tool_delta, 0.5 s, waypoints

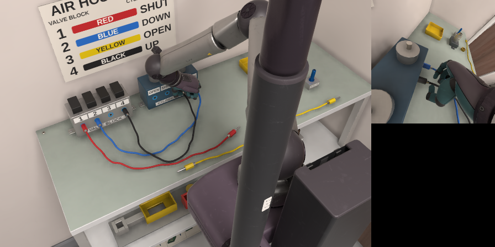R -29 912 969, -11 98 17, 94 5 34, 10, tips 18 29 106, 17 65 108, 7 44 74, -10 40 66, -21 39 59. Base. Camera 964, -2 74 67, 100 3 0

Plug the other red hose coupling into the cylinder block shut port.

R393534470483505567499t500500500i500500499m500500500r500500500l500500500 B500500500
